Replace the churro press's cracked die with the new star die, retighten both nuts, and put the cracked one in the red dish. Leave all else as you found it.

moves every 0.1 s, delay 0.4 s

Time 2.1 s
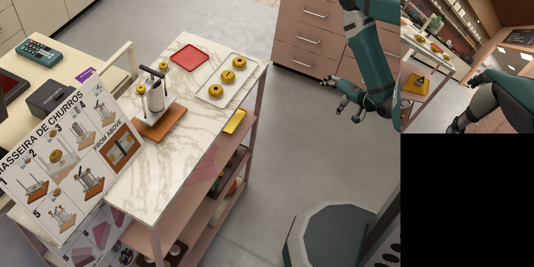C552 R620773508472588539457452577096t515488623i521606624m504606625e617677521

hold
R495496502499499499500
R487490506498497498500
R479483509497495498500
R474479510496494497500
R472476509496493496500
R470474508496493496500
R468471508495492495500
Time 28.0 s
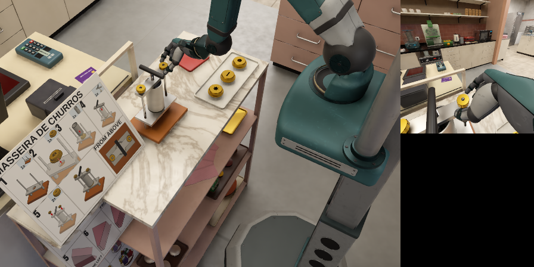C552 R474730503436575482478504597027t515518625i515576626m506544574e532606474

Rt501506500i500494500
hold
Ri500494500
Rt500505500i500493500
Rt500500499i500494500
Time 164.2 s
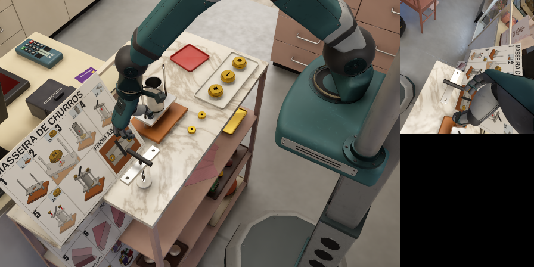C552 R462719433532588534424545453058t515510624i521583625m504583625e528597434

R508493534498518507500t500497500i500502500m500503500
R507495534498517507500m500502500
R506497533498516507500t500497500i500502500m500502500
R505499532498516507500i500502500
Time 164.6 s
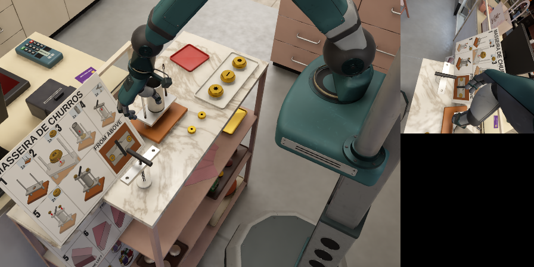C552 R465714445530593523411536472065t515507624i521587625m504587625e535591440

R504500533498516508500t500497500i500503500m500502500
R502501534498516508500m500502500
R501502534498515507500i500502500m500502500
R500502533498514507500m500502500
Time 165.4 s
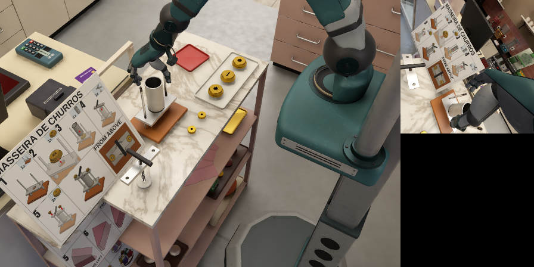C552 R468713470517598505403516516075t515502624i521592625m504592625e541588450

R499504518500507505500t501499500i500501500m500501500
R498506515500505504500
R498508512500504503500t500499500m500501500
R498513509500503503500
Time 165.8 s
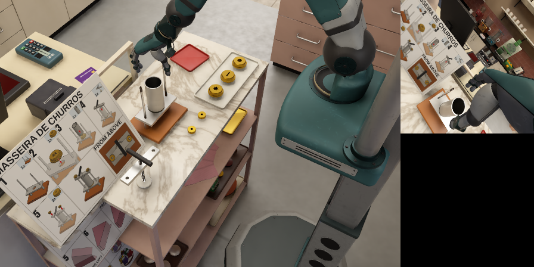C552 R467714481508600501406508532078t515500624i521594625m504593625e541589455

R497516507500503503500
R498517505
R498515504500501502500
R500510502
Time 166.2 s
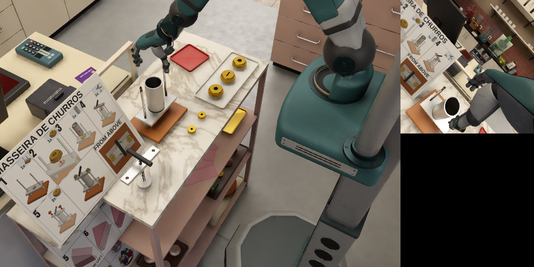C552 R466716487503600500408503540080t515499624i521594625m504594625e539591458

R500504501
R501501500500500500500
hold
hold
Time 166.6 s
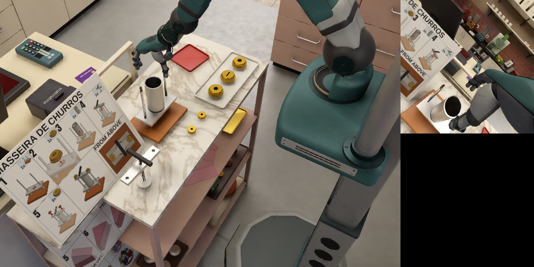C552 R465723489500600500410500543081t515499624i521594625m504595625e535595461

hold
R500506500
R499513500t500501500i500499500m500499500
R499519500
R499522500t500503500
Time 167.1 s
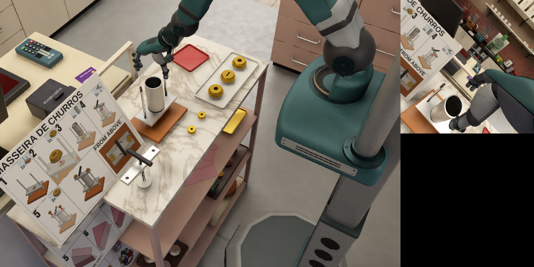C552 R465724490499600500410499543081t515499624i521594625m504595625e535596461

R500523499t500501500i500499500m500499500
R500523499t500502500i500498500
R501521500t500501500i500499500m500499500
R500517500m500499500
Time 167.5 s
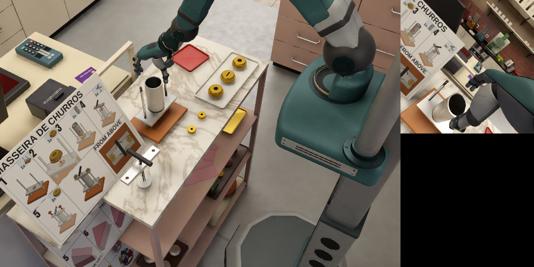C552 R465729489500600500410500543079t515500624i521594625m504594625e532599462

R500509501
R500503500
hold
Rt500507500i500494500m500495500
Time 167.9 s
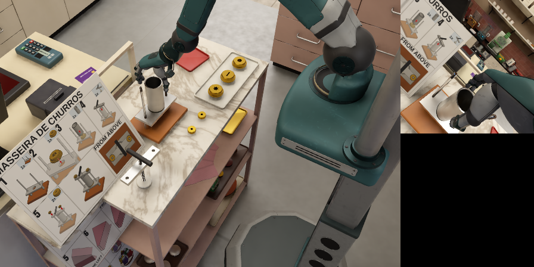C552 R465738489500600500410500543076t515501624i521592625m504593625e527605465

hold
Ri500494500m500495500
Rt500506500i500494500m500495500
Rt500505500i500494500m500495500
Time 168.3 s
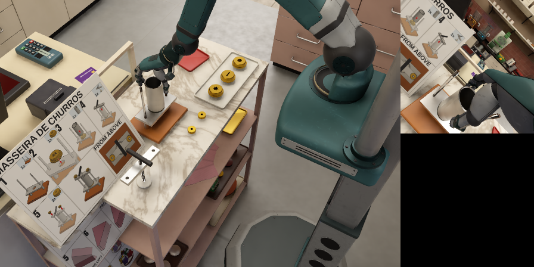C552 R465740489499600500410499543076t515502624i521592625m504593625e526607465

Rt500505500i500494500m500495500
Rt500504500i500495500m500495500
Rt500499500i500495500m500495500
Ri499500500m500495500
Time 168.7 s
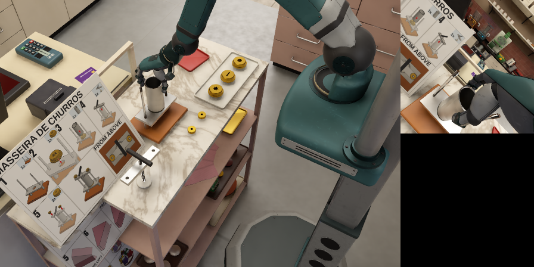C552 R465740489499600500410499543060t515510624i521584625m504586625e526607465

Ri500501500m500495500
Rt500502500i500499500m500500499
Rt500511499i500493499m500498499
Rt501520498i500487499m500494499
Rt501525496i499484497m500491498
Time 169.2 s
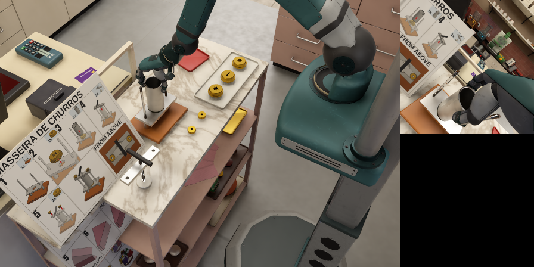C552 R464740489499600500410499543054t515510624i521580625m504579625e526607465

R500499500
R500497501t502525496i499483497m500490498
R500494501
R500492501
R500489501
R500488501
R500486500
R500487500
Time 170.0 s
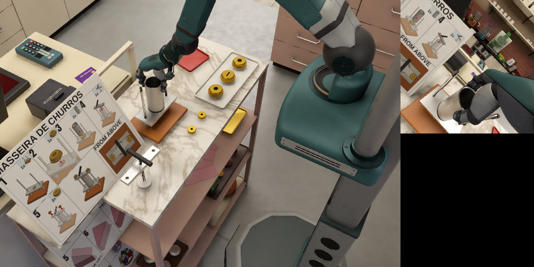C552 R465739489500600500410500543050t515513624i521578625m503578625e526607465

R501489500
R501491500
hold
hold
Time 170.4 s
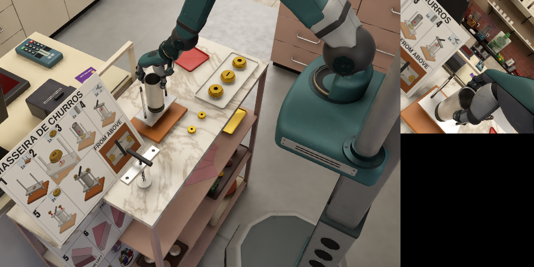C552 R464735490499600500410499543050t515513624i521578625m503578625e528604464

hold
R506496497
R512495493500499500500
R517495489
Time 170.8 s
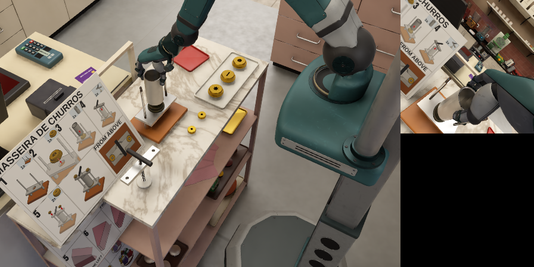C552 R465732490499600500410499543050t515513624i521578625m503578625e530602463

R520497487500499500500
R522499485500499500500
R523499483500498500500
R522500480500498499500
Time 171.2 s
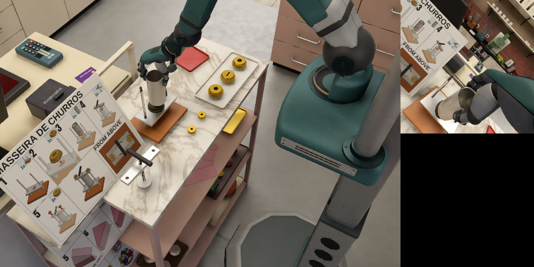C552 R467731488499600500409499542050t515513624i521578625m503578625e531600463

R519501478500497499500
R515504475500496500500
R512507472500495500500
R508511469500493500500
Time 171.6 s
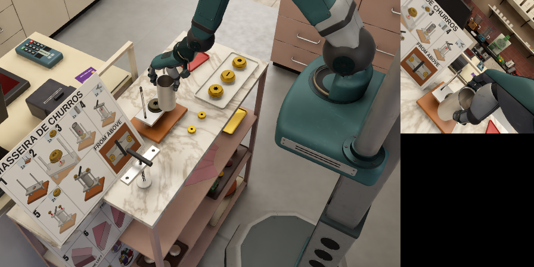C552 R476731482499600500409499541050t515513624i521578625m503578625e533597461

R505515468500492500500t500525495m501491498
R502518470500493500500
R501519474499494500500
R500520480499495500500
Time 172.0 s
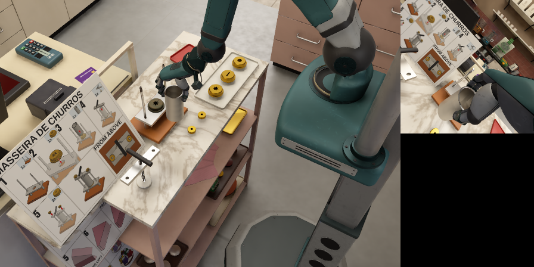C552 R482734471499600500406499535050t515513624i521578625m503578625e533596457

R501521484500496500500
R501521488
R500521491500498500500
R499520494
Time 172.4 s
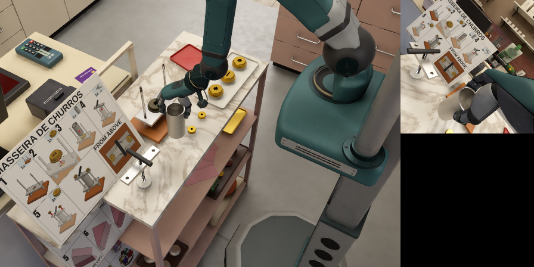C552 R483742460499600500403499526050t514513624i521578625m504578625e526601453

R500518496500499500500
R500513497
R500508499
R501505500
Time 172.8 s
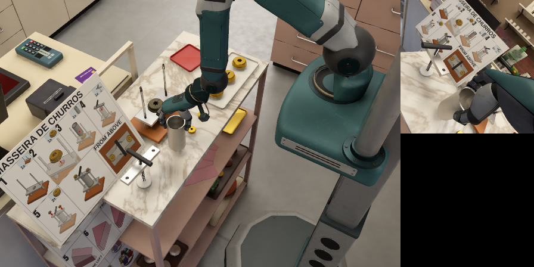C552 R483751456499600500402499522050t514513624i521578625m504578625e519609452

R501503500t502525496m501491498
R500502500
R500501500
hold
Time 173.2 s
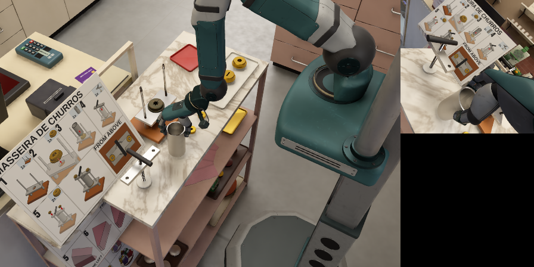C552 R483757455499600500402499521050t514513624i521578625m504578625e515616452

hold
hold
R500499500
R500500500
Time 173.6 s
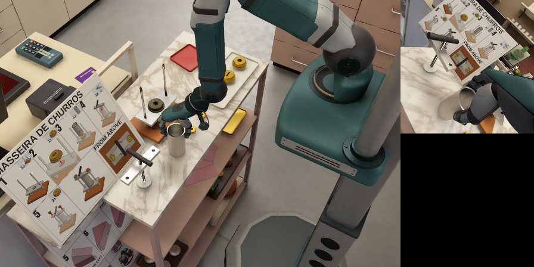C552 R483758455499600500402499521050t514513624i521578625m504578625e514617452

hold
Rt503525495
hold
hold
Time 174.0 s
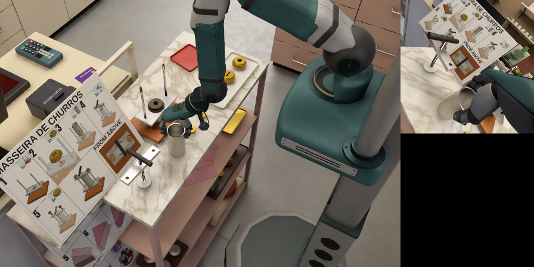C552 R483758455499600500402499521050t514513624i522578625m504578625e514617452

R501499500
R501500500
hold
hold
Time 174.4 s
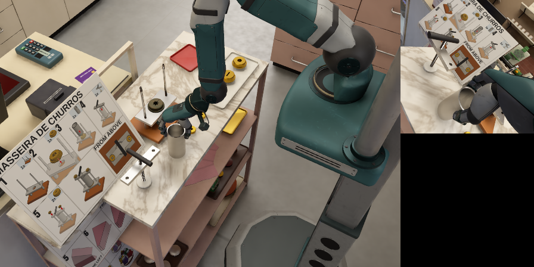C552 R483759455499600500402499521050t515513624i522578625m504578625e514618452

R500500500t501519497i499488498m501493498
R500499500t500506500i500496500m500498500
R500493500t500499500i500501500m500501500
R500487500t500497500i500503500m500503500
R500489500t500496500i500505500m500505500
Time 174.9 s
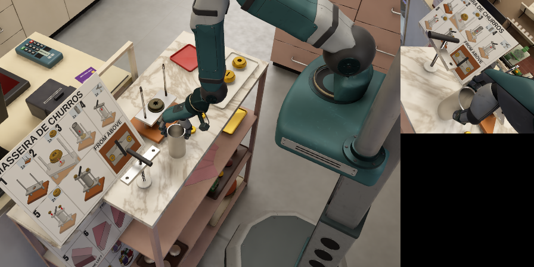C552 R483759455499600500402499521050t516513624i522578625m504578625e514618452

R501495500t500488500i500514500m500514500
Ri500512500m500512500
Rt499494500i499507500m500508500
R500498500t499498500i499502500m500503500
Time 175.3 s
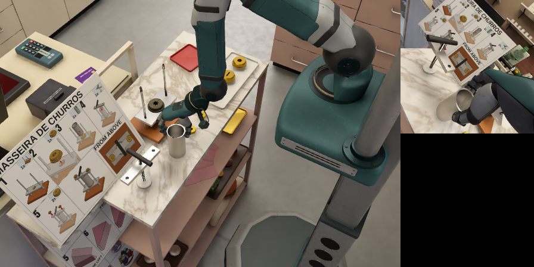C552 R483756455499600500402499521055t516510624i522581625m504580625e515616452

R500489501
R500480504500501500500
R502477510500503500500t500501500
R503481518500505500500t500499500
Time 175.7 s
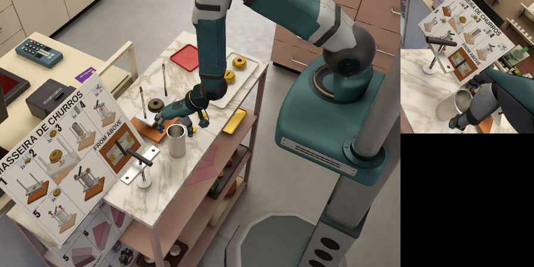C552 R483755455499600500402499521077t516500625i521593625m504592626e516615452

R503486532500508500500t500505500i500496500m500498499
R502489543500511500500t500502500i500499500m500499500
R496494545500511500500t500507501i500496501m500498500
R488498541500509500500t500499500i500501500m500499500
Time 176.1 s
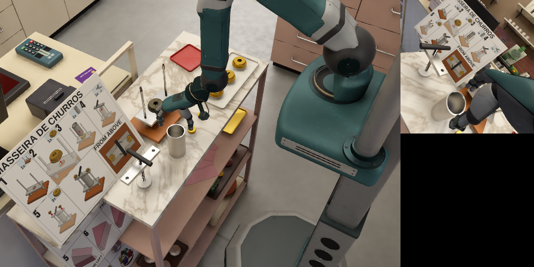C552 R484748458499600500403499524078t515500625i521593626m504593626e520608452

R479503537500506499500t500499500
R472506533500504499500t500496499i500503499
R470509527t500504500i500498500m500498500
R471512521501501501500t500501500i500498500m500499500
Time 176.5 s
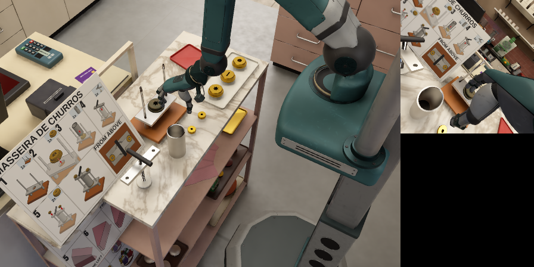C552 R483744473499600500407499537072t515504625i521590626m504592625e525605460

R475515516t500506500i500495500m500497500
R480515511t500499500i501500500m500501500
R489510506i500501500m500501500
hold
